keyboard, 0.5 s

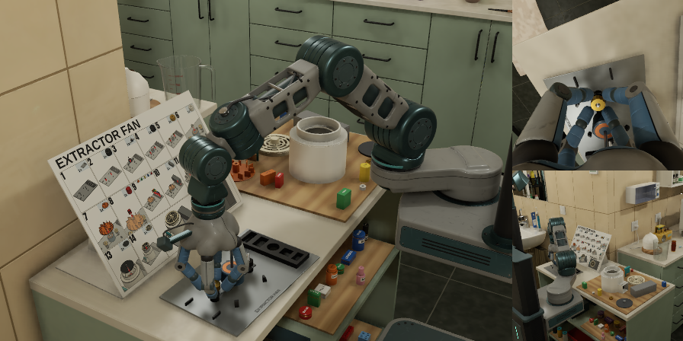R -91 750 946, 1 100 0, 8 0 100, 27, tips 0 -23 157, 24 0 156, 0 24 157, -23 0 157. Base. Camera 797, -1 47 88, 100 1 0

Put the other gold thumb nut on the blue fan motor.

> a1 r12 s1 q2 z7 thumb 0 -4 0 index 3 0 0 middle 0 3 0 ring -3 0 0
